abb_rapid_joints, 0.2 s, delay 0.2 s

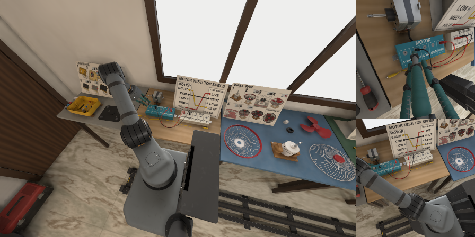R joints 40 9 57 84 -54 58 20, 348 -511 122, -39 -27 -88, -74 -48 47, 33. Torso joints 853. Base. Head -77 54. Camera -44 98 857, 13 -57 -81, -98 -22 0
MoveAbsJ [40.1,9.2,56.6,83.9,-53.6,57.8,20.1], vmax, fine, tool0;
g_MoveTo 33.1;
Set_torso [853.2];
Set_base [0.0,0.0,0.0];
Set_head [-77.3,54.4];

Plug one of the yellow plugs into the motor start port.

MoveAbsJ [40.5,11.5,48.1,92.5,-39.9,47.1,21.4], vmax, fine, tool0;
Set_base [-0.1,0.0,0.0];
